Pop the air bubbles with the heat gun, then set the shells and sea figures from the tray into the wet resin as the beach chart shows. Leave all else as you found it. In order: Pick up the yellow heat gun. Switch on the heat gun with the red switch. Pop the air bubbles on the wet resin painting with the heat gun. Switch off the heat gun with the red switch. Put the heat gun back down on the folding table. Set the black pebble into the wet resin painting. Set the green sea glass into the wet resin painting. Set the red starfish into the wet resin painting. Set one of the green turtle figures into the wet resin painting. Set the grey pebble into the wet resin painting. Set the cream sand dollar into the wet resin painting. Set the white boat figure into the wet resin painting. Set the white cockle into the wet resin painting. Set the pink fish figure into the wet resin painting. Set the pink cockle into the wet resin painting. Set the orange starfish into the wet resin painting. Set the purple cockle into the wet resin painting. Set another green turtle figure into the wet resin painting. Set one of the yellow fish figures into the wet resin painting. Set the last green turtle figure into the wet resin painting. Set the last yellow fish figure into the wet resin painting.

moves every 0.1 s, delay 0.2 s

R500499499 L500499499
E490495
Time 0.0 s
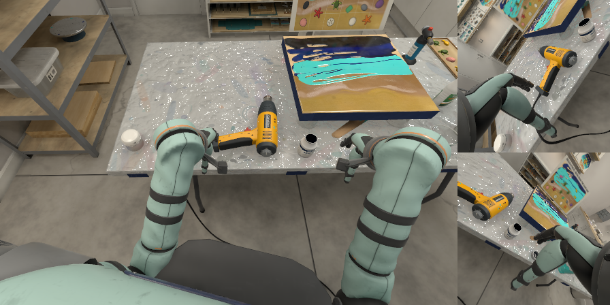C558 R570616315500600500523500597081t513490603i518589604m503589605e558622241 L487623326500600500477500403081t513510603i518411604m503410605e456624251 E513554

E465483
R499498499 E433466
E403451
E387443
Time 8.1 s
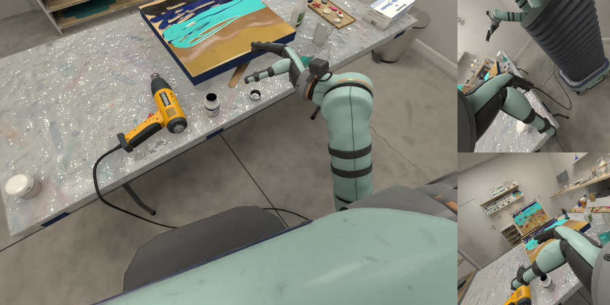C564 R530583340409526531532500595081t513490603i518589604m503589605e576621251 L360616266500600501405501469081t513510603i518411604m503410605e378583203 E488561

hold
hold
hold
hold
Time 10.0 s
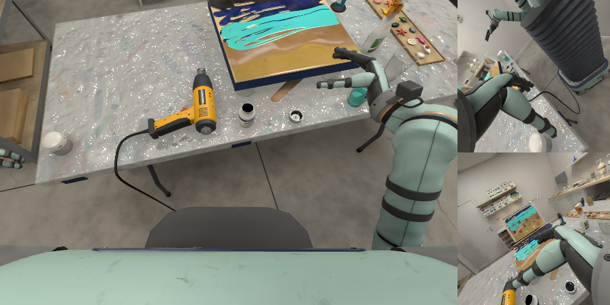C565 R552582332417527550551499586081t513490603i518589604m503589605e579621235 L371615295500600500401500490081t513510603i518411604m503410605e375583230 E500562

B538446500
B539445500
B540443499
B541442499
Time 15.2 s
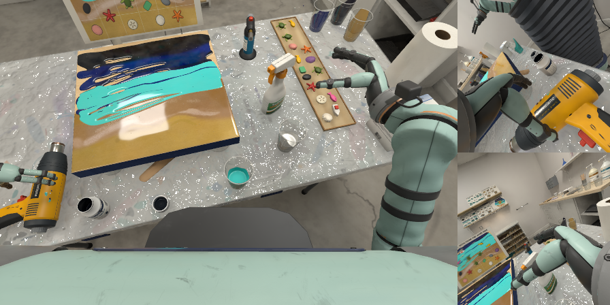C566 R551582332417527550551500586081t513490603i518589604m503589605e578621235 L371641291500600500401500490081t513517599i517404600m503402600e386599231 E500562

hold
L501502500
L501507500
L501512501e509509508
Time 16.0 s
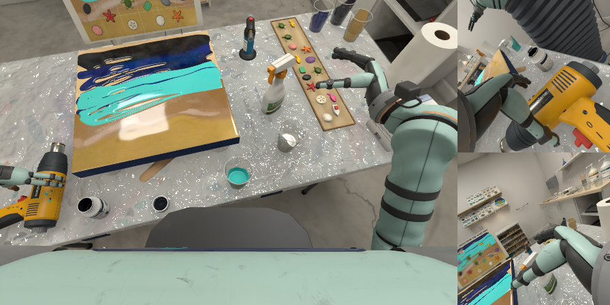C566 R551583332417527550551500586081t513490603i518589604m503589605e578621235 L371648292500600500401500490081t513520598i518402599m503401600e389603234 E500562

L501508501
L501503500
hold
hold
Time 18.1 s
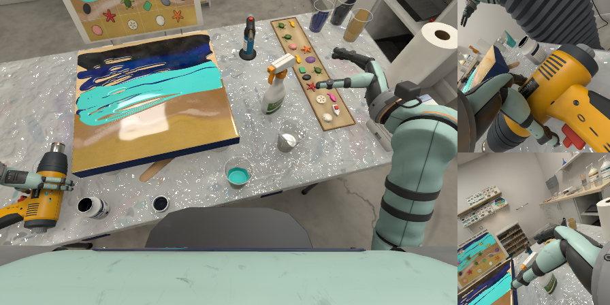C566 R551583332417527550551500586081t513490603i518589604m503589605e578621235 L371658292500600500400500490081t513520598i518402599m503401600e394607239 E500562

hold
hold
Lt500499501i500503502m500501501
Lt500495503i500506504m500505503
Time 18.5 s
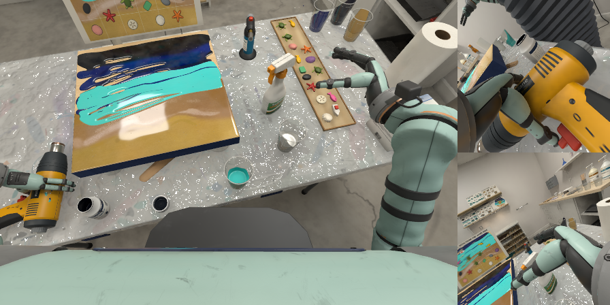C566 R551582332417527550551500586081t513490603i518589604m503589605e578621235 L371659292500600500401500490081t513520598i518402599m503401600e395607240 E500562

Li500507504
Li500509504m500506503
Lt500497501i500504502m500505503
Lt500494503m500505503
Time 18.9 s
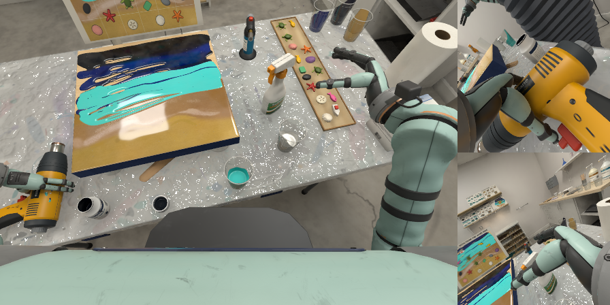C566 R551582332417527550551500586081t513490603i518589604m503589605e578621235 L371659292500600500401500490081t513516601i518408603m503406603e395607240 E500562

Lm500505501
Lt501495502m500506500
Lt501494502m500505500
Lt502499500m500506500
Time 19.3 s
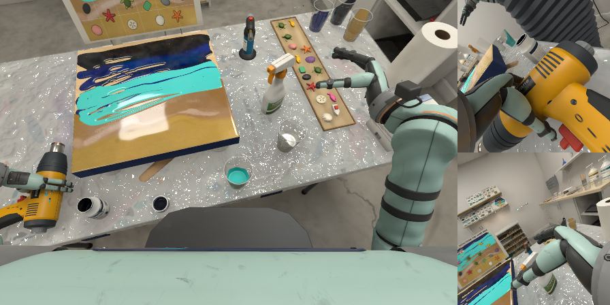C566 R551583332417527550551500586081t513490603i518589604m503589605e577621235 L371659292500600500401500490081t511513602i518408603m503413605e394607240 E500562

Li500502501m500506500
Lm500505500
Lt501501500m500505501
Lm500505500
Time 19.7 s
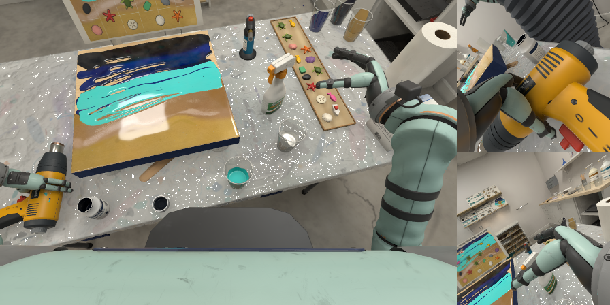C566 R551583332417527550551500586081t513490603i518589604m503589605e577621235 L371659292500600500401500490081t512512602i518408603m504420605e394607240 E500562

Lt501501500m500505500
Lm500505500
Lt501497501i500504501m500501500
Lt501479504i500514504m500506499
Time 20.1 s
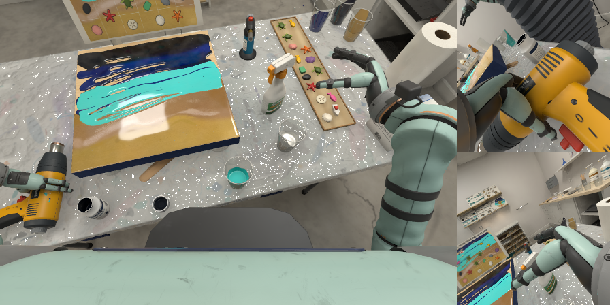C566 R551583332417527550551500586081t513490603i518589604m503589605e577621235 L371659292500600500401500490081t512513602i518409603m504425605e394607240 E500562

Lt502462503i499525504m500511498
Lt503454499i499529503m500516497
L501497499t503459498i499527502m500517497
L501495499
L501493499m500517497
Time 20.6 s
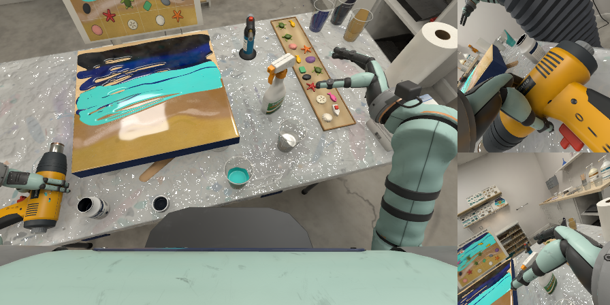C566 R551583332417527550551500586081t513490603i518589604m503589605e578621235 L371659292500600499401500490067t512502604i517418606m503426605e394607240 E500562

L501491499
L501490499t501464499
L501490500
L501491500
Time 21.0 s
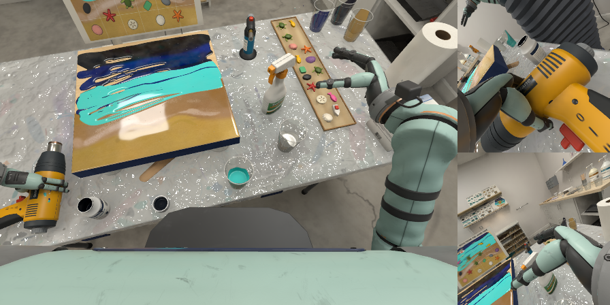C566 R551582332417527550551500586081t513490603i518589604m503589605e578621235 L371657292500600500401500490065t513500604i518419606m503426605e394607238 E500562

L501491499
L501490499
hold
hold
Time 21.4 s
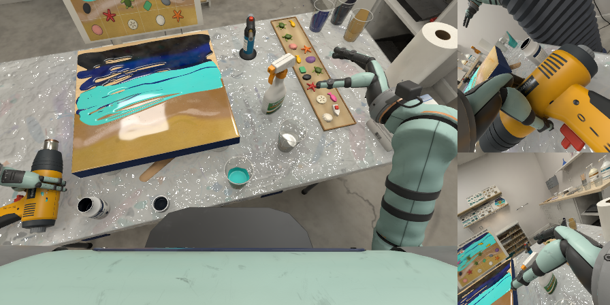C566 R551582332417527550551500586081t513490603i518589604m503589605e578621235 L371655292500600500401500489066t512502605i518419606m502426605e393606237 E500562

Lt500463498i499523502m502517497
hold
L501496499499501501500
hold
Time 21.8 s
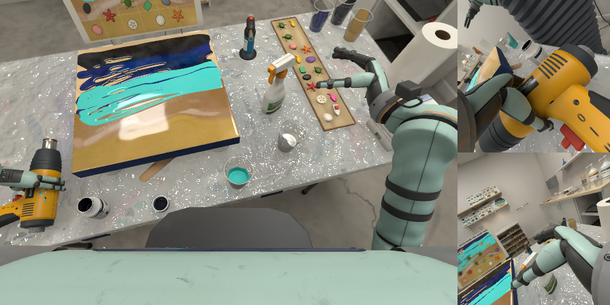C566 R551582332417527550551500586081t513490603i518589604m503589605e578621235 L371654292501600500401501489067t512502605i517419606m503426605e393605237 E500562

L501493500500500501500
L501488500500499501500
L502480501499498501500
L503473503500497501500
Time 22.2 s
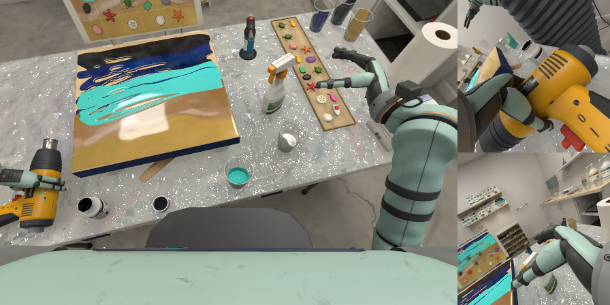C566 R551582332417527550551500586081t513490603i518589604m503589605e578621235 L371653292500600500401500489067t512501604i518418606m503426606e392605236 E500562

L504467505500495501500t499464499e491492493
L504462508499491500500
L505460513499488500500
L507461515499487501500
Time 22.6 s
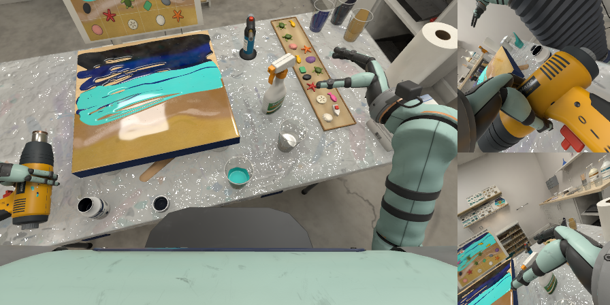C566 R551582332417527550551500586081t513490603i518589604m503589605e578621235 L372642294500600500402500482067t511502604i518418606m503426606e388601233 E500562

L509462516499487500500
L510463517498486499500t504463499
L512464517497485499500e493492506
L514465517496486498500
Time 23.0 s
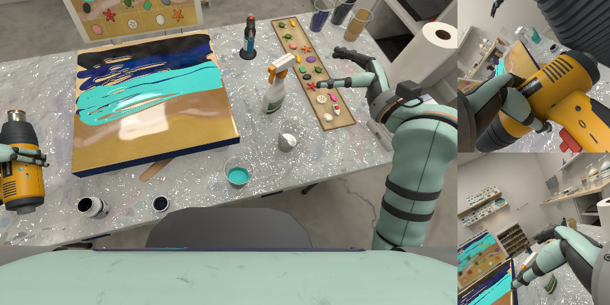C566 R551582332417527550551500586081t513490603i518589604m503589605e578621235 L375626301501600499407501463067t508502604i519418606m503426606e383596232 E500562

R502499499 L516466518496487497500
L518467519495487497500t505463498
L519469519494487496500
L520471519494487496500
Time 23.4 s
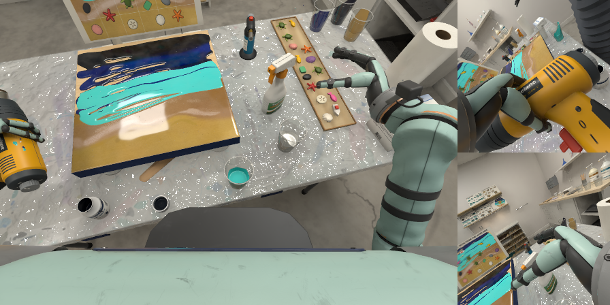C566 R551582332417527550551500586081t513490603i518589604m503589605e578621235 L381612309506600495417502444067t509502604i519419606m503426606e379591236 E500562

L520470519495487496500t506464499i497524501
L521468519495487496500e494488516
L521468519494487496500
L520468519494487496500t507463499i498521501
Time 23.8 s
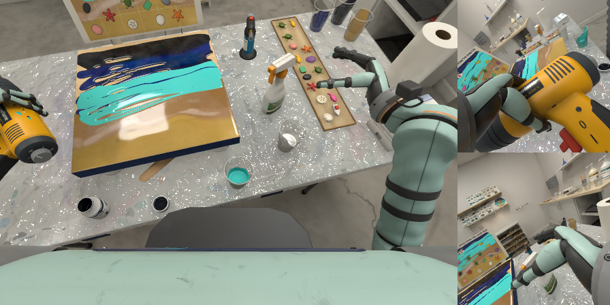C566 R551582332417527550551500586081t513490603i518589604m503589605e578621235 L389602317513599490428503430066t509501604i519419607m503426606e377587241 E500562

L518470517495487496500
L516474514495489496500
L512479510496492497500
L508484507497494498500t508464498i497521501
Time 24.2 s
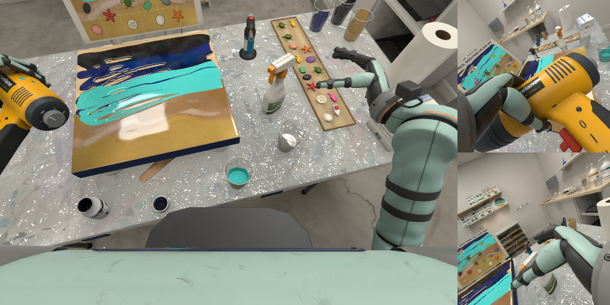C566 R551582332417527550551500586081t513490603i518589604m503589605e578621234 L398589326523596487445502416065t509501604i518420607m503426606e373579249 E500562

L505490504
L503493501
L501495499499499500500
L501496498498499500500
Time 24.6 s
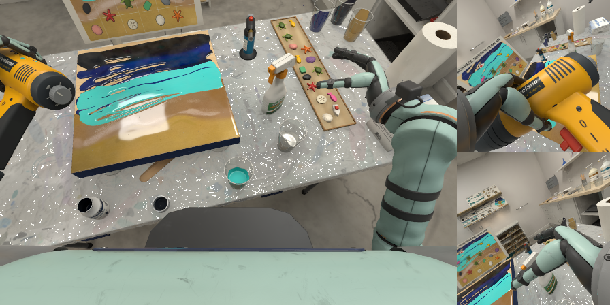C566 R551582332417527550551500586081t513490603i518589604m503589605e578621235 L401585329527595486451501413065t510501605i518420606m503425606e373577251 E500562

hold
Lt509464498
L501496499498500500500
hold
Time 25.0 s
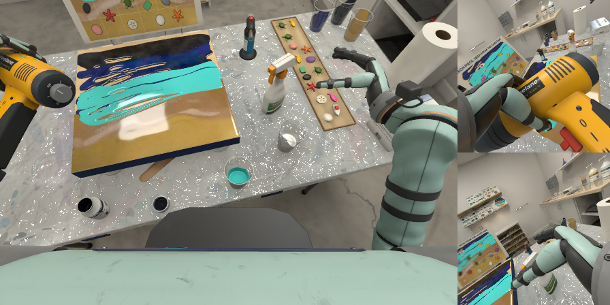C566 R551582332417527550551500586081t513490603i518589604m503589605e578621235 L402584329527595486452501412065t510500605i517420606m503425606e373577251 E500562

hold
L501496498498499500500
E514495
L502496499498500500500 E541484
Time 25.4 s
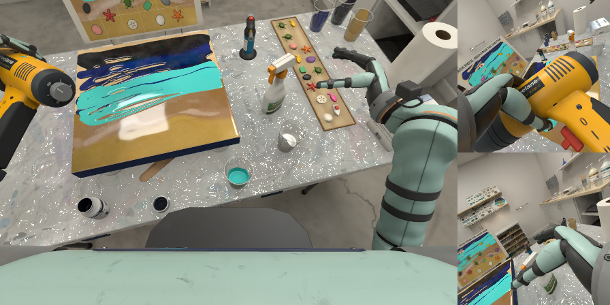C566 R551582332417527550551500586081t513490603i518589604m503589605e578621234 L402584329527595486452501412065t511501605i517420606m503426606e373576251 E500562

L502496499 E575472
E601462
E612459
E604462
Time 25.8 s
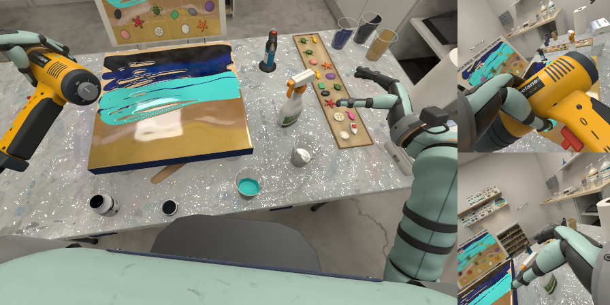C561 R570584318429527565568500574081t513490603i518589604m503589605e577622218 L423586346524595480435500424065t511501605i517420606m503426606e379578275 E512558

E577472
hold
hold
hold
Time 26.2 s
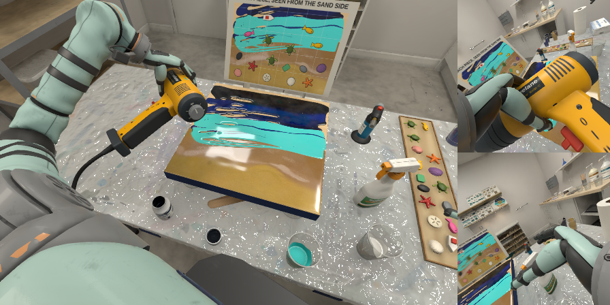C552 R599587280462527588592500540081t513490603i518589604m503589605e564625185 L476589365514595472410500457065t511501605i517420606m503426606e407581318 E536549

hold
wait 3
Rt503501501i500502499
Rt526517502i501508496m500506499
Rt547543492i503522487m500515496
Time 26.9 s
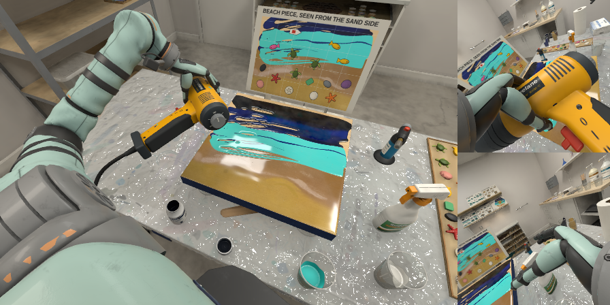C551 R601587276465527590593500536081t513490603i518589604m503589605e563625183 L481589365513595472408500460065t511501605i517420606m503426606e410581322 E538548

Rt546566475i504528481m500529488
Rt517575462i504524481m500529486
Rt489560466i502513488m500518489
Ri501505495m500509492
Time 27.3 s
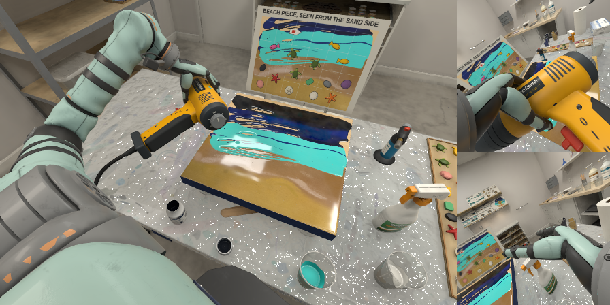C551 R601587276465527590593500536067t559527597i520606595m503606601e563625183 L481589365513595472408500460065t511501605i517420606m503426606e410581322 E538548

Rt491510495i501503497m500505495 Lt507465498m501518497
Rt495499504i501496504m500486510
Rt493492511i502489510m501442517
Rt486487513i502482514m501412489
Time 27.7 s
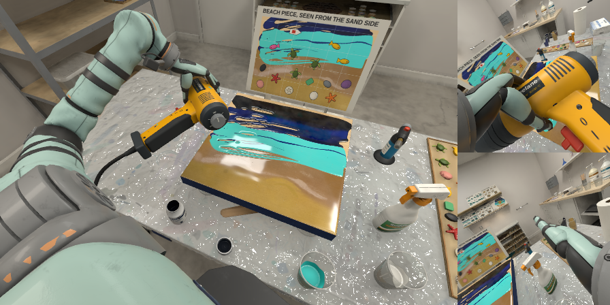C551 R601587276465527590593500536026t552584564i523619584m503626588e563625183 L481589365513595472408500460065t511501605i517420606m503426606e410581322 E538548

Rt480485510i501480513m501428453
Rt483490505i500485508m501466451
Rt490493502i500491504
Rt497497500
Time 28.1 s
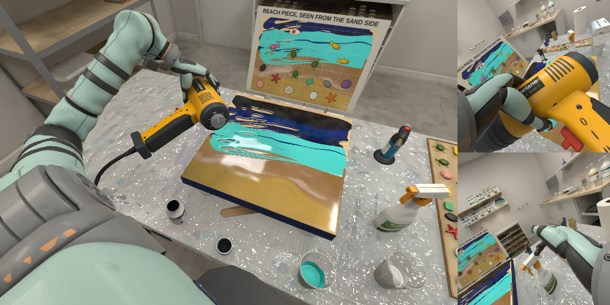C551 R601587276465527590593500536000t533570579i524598600m504534570e563625183 L481589365513595472408500460065t511501605i517420606m502426606e410581322 E538548

Rt500498500m500500497
R499498499 L501495498498500501500
R497497500501499501500 L504493498497499500500
R493496502501498501500t499499500 L509490498495499498500
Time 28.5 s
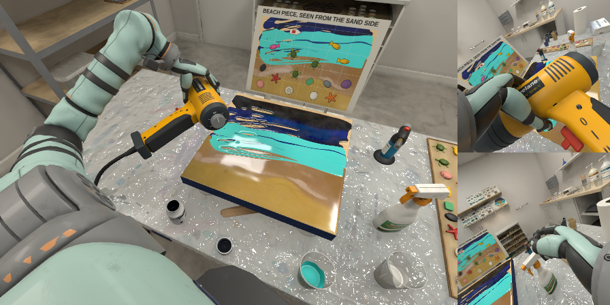C551 R601587276465527590593500536000t528566579i524593602m505534554e563625183 L481589365513595471408500460065t511501605i517420606m502426606e410581322 E538548

R489494505502496501500e509498498 L514487497493499497500
R485492508503495502500e513497498 L517484497491498496500
R483491509503495503500 L519482496490498494500
R482490510503494503500 L520480496490498493500e513502508
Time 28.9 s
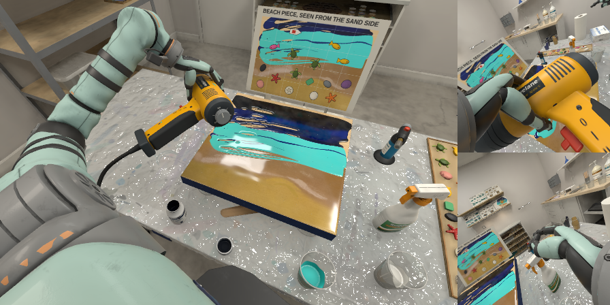C551 R598586278462525589592500539000t527565579i524593602m505534554e564625183 L485587365517593467409502459065t510500605i517420606m502426606e412580324 E538548

R480489511503494502500 L521480496489498493500
R481489511503494502500 L522480496489498494500
R482490510503494503500 L522481496489498494500
R482490510503494503500e511498506 L522481496489498493500
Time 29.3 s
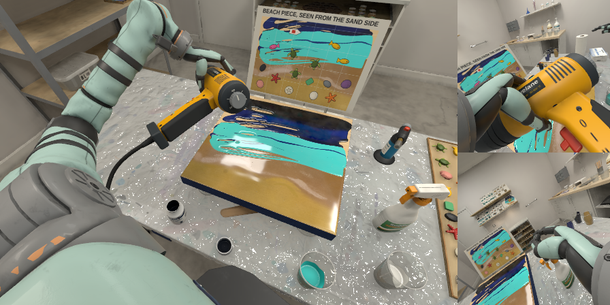C551 R589582284454519586588502547000t527565579i524593602m505534554e565625187 L494579364528585454410506456065t509500604i517420606m502425606e418580328 E538548

R482490510503494503500 L522481495489498493500
R482490510503493503500 L522481495489497493500
R481489511503493503500 L520482495488497493500
R481489511503494502500e504499513 L518482494488498493500t512465498i497520501
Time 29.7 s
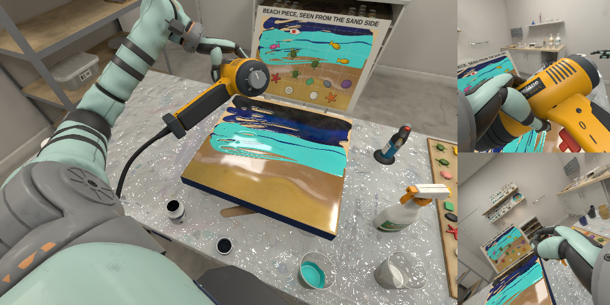C551 R580577290444513582583503556000t527565579i524593602m505534554e568625192 L505571362539571442412509453065t507500604i517420606m502425606e425580332 E538548

R481490511503494502500e510497509 L518482494489498493500
R481490511503494503500e511497510 L519483493489498494500t514465498m502519497
R482490510503494503500 L520485493489498494500
R481489510503494503500e503498515 L519485493489497493500
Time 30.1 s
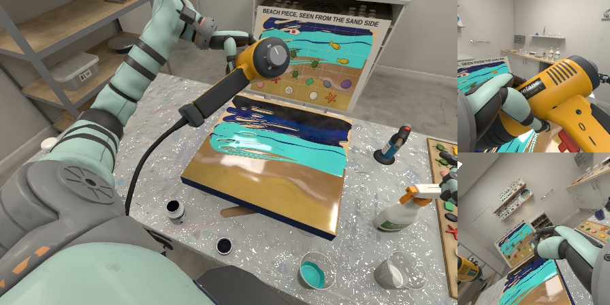C551 R571573295436507577577504564000t527565579i524593602m505534554e572624198 L514564360548556433415512449065t507500604i517420606m502425606e431582333 E538548

R480489511504494502500e508496513 L517486493489497493500t515465498i497520501
R480490511504494502500e509496513 L517486492489498493500
R480490510503494503500e506496514 L517487492488498493500
R480489510503494503500e508494515 L517488492488498494500t516465498
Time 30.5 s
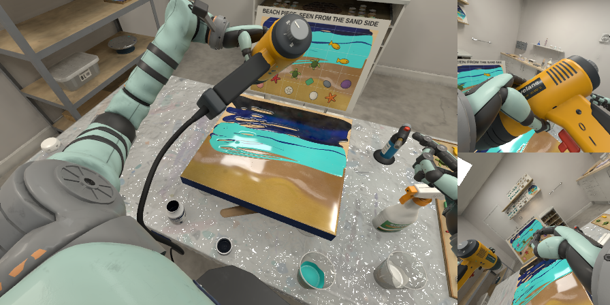C551 R562569301429501571571503571000t527565579i524593602m505534554e574622204 L523559357556540427418513444065t507500604i517420606m503425606e436586333 E538548

R481489511503494503500e509494515 L517488491489498494500
R481490511503494503500e506494516 L517488490489498493500
R480490510503494502500e507493516 L517487491488498493500
R480489510503494502500e507493516 L516487491489497494500t517465498
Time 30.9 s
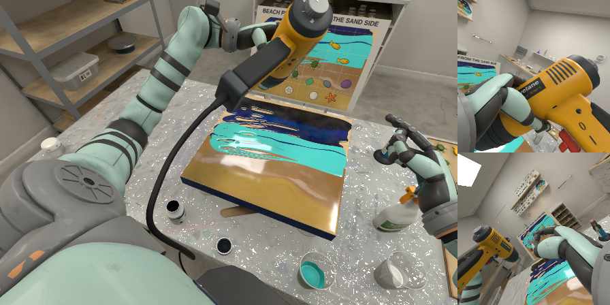C551 R554565306424495565565503576000t527565579i524593602m505534554e576621209 L530554355560524424420513441065t508500604i516420606m503425606e441589332 E538548

R480490510503494503500e505493517 L516488491489497494500
R481490510503495503500e507492516 L515489491489498494500
R484491509502495502500 L514490492490499494500
R488493507502496501500e506493512 L511491493492499496500
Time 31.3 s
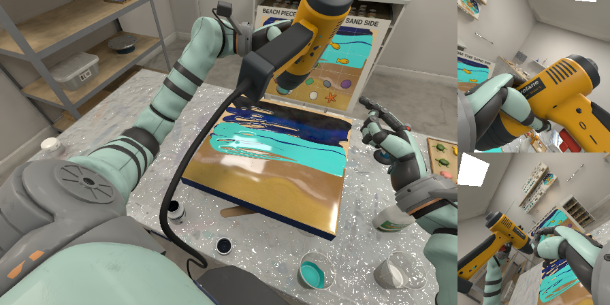C551 R544561312419490557557502582000t527565579i524593602m505534554e578618216 L537549351565505424424513436065t509500604i516421606m503425606e446594330 E538548

R492495504502497501500 L508493494493499498500
R495496501e506495505 L505495496495499499500
L502496497t517464498i497519501m500518497
hold
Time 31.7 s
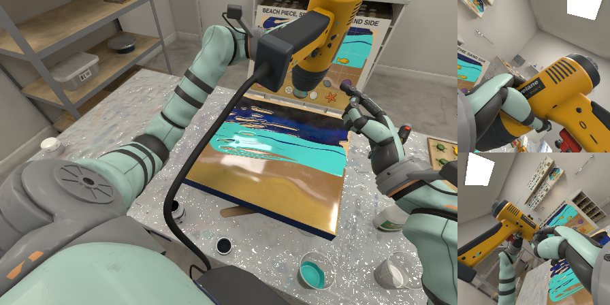C551 R538558315415486552552501585000t527565579i524593602m505534554e580615221 L542546349565491425426512434065t509500604i516421606m503425607e451598328 E538548

R500498498
hold
R500498498
hold
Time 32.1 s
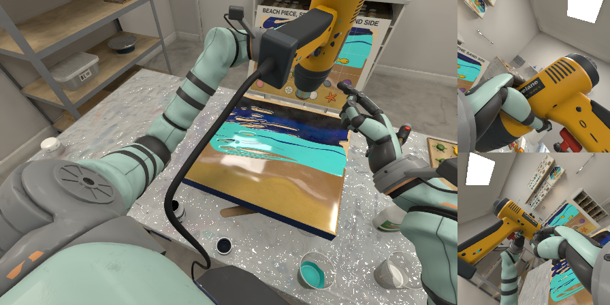C551 R538558316415486551552501586000t527565579i524593602m505534554e581614222 L543546349566490425426513434065t510501605i515420606m502426607e452598328 E538548

R500497496 L500497497
R500496495 L500497496
hold
hold
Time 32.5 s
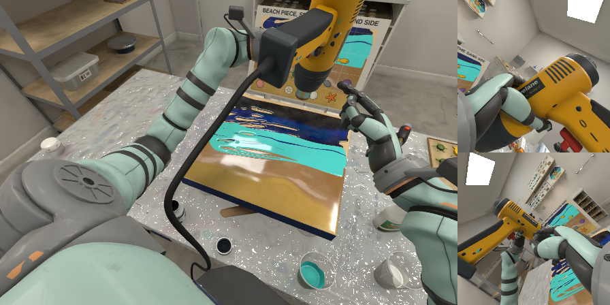C551 R538558316415486551552501586000t527565579i524593602m505534554e581614222 L543546349566490425426513434065t510501605i515420606m502426607e452598328 E538548

hold
hold
E493498
E471493
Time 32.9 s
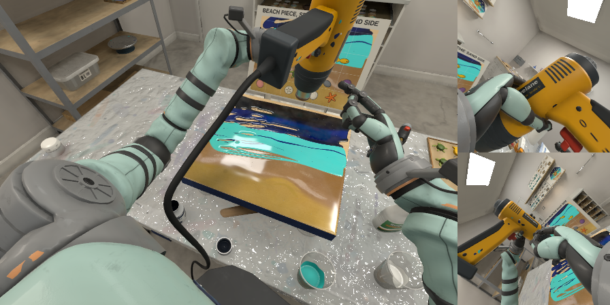C551 R538557315415486551552501586000t527565579i524593602m505534554e581614222 L543546349566490425426513434065t510501605i515420606m502426607e451598328 E538548

E442485
E420480
E417479
E437484
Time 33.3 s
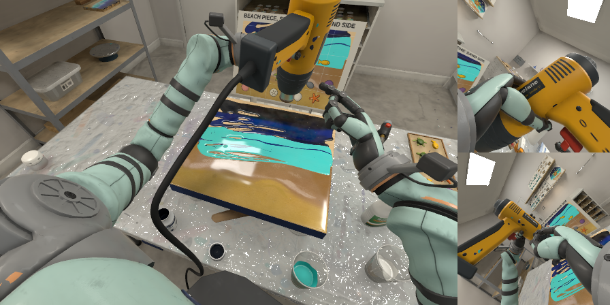C550 R528558318410486542542501591000t527565579i524593602m505534554e582615230 L530546352573490432434513426065t510501605i515420606m502426607e441599322 E532547

Lt516464498i500519502
hold
hold
hold
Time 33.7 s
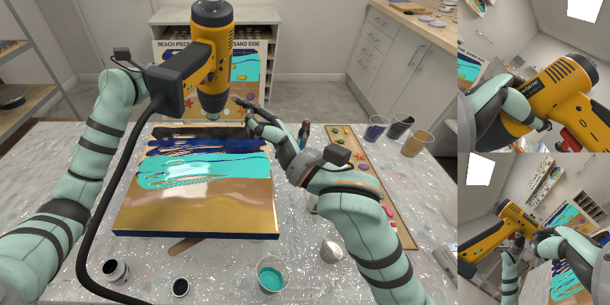C546 R501559322402486514514501599000t527565579i524593602m505534554e578616253 L492548355590490457458512410065t510501605i515420606m502426607e417600300 E515542

hold
hold
hold
hold
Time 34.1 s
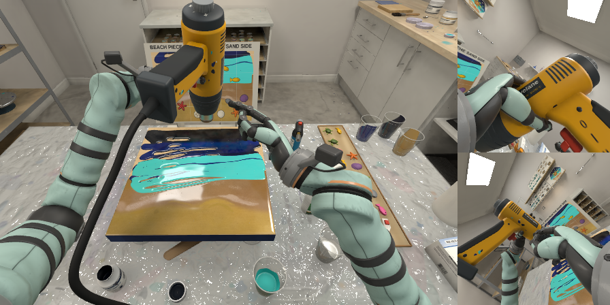C546 R499559322402486512512501599000t527565579i524593602m505534554e577616254 L490548354590490458460512409066t510501605i516418606m503426607e415600298 E514542

R500498499
R498497500
R495495501
R492494501501500501500e499494508
R490494503e503491511
R490494504502500500500e503490514
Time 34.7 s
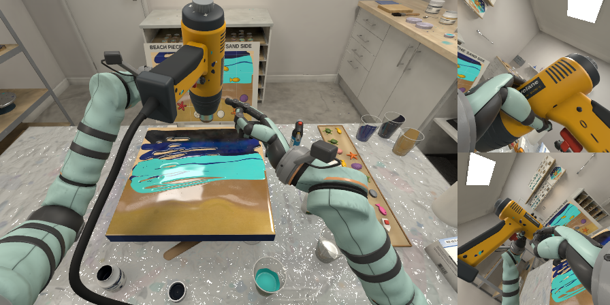C545 R497558323402486512512501599000t527565579i524593602m505534554e576616256 L490548354590490458460512409066t510501605i516418606m503426607e415600298 E514542

R490494504e502490514
R489494503501499500500e501490514
R489493503e500489514 L501497498
R489494503501500500500e500489513
